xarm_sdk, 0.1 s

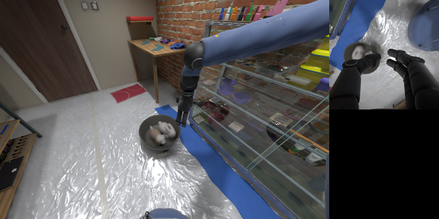R 582 -110 669, -1 0 -100, -91 41 1, 15, tips 0 -20 177, 15 18 178, -15 18 178. Base. Head 0 40. Camera 140 -4 1132, 76 0 -65, 0 -100 0
arm.set_servo_cartesian([581.7, -110.0, 668.8, 179.5, 0.0, -114.5])
arm.set_gripper_position(84)
arm.move_thumb(0.0, -19.6, 176.6)
arm.move_index(15.2, 18.3, 178.4)
arm.move_middle(-15.2, 17.6, 178.2)
base.move(0.0, 0.0, 0.0)
head.move(0.0, 40.2)

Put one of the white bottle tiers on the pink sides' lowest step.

arm.set_servo_cartesian([582.1, -110.3, 648.9, 179.5, 0.0, -114.5])
arm.move_thumb(0.0, -19.8, 176.7)
arm.move_index(15.2, 18.2, 178.7)
arm.move_middle(-15.2, 17.6, 178.4)
base.move(-0.3, 0.1, 0.0)
head.move(0.1, 40.1)
